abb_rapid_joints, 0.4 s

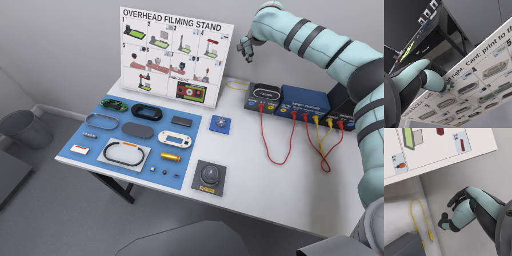R joints 79 63 -62 71 79 -75 50, 675 -384 951, -2 -25 -97, 100 -5 -1, 9, tips 14 24 90, 15 55 92, 6 36 62. L joints -66 15 47 106 55 -47 56, -127 631 767, 0 -1 -100, -1 -100 1, 0, tips 12 -38 103, 17 -47 104, 3 -49 106. Torso joints 210. Base. Head -14 46. Camera 152 -19 1322, 55 -17 -82, -24 -97 4
T_ROB_R: MoveAbsJ [78.6,63.5,-62.2,70.7,79.5,-75.2,49.7], vmax, fine, tool0;
T_ROB_R: g_MoveTo 8.9;
T_ROB_R: Set_thumb [14.4,23.8,90.2];
T_ROB_R: Set_index [14.5,54.5,91.5];
T_ROB_R: Set_middle [5.6,36.1,62.2];
T_ROB_L: MoveAbsJ [-66.1,15.4,47.3,106.0,54.9,-46.9,55.5], vmax, fine, tool0;
T_ROB_L: g_MoveTo 0.0;
T_ROB_L: Set_thumb [11.7,-38.1,103.4];
T_ROB_L: Set_index [16.7,-47.1,104.5];
T_ROB_L: Set_middle [3.0,-48.5,105.6];
Set_torso [210.5];
Set_base [0.0,0.0,0.0];
Set_head [-14.3,45.7];

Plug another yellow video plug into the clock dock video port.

T_ROB_R: MoveAbsJ [70.5,57.7,-63.7,66.5,68.5,-64.0,51.0], vmax, fine, tool0;
T_ROB_R: g_MoveTo 7.8;
T_ROB_R: Set_thumb [14.3,24.3,90.3];
T_ROB_R: Set_index [14.6,54.1,92.2];
T_ROB_R: Set_middle [5.7,36.2,61.7];
T_ROB_L: MoveAbsJ [-66.3,15.4,47.4,106.2,54.9,-47.0,55.6], vmax, fine, tool0;
T_ROB_L: Set_thumb [16.3,-63.1,89.3];
T_ROB_L: Set_index [16.6,-28.3,94.4];
T_ROB_L: Set_middle [3.7,-38.6,100.6];
Set_base [0.0,-0.1,0.0];
